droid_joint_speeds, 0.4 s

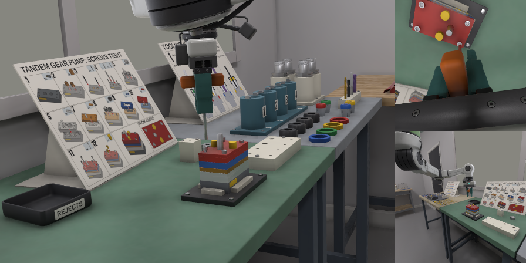R joints -26 79 88 110 -80 -96 -92, 687 -200 1015, 0 0 -100, -15 99 0, 21. Torso joints 483. Base. Camera 612 724 1169, 10 -97 -21, -99 -8 -6

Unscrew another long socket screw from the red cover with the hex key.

[-0.03, 0.11, 0.09, 0.09, -0.07, 0.12, 2.03, 1.00, 0.002, 0.000, 0.000, 0.000]
